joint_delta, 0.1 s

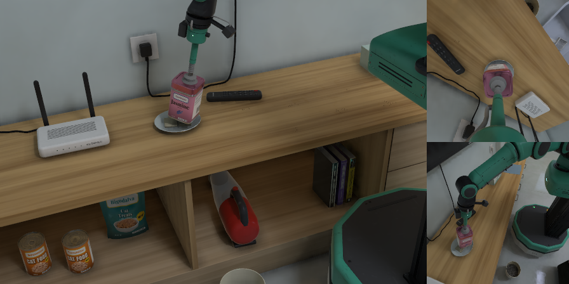R joints -47 71 5 40 0 51 0, 520 486 603, 16 16 -97, -72 69 0, 0. Torso joints 479. Camera -763 846 1237, 81 -26 -53, -34 -94 -5

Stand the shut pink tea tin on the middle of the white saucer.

R499529484470500515501500
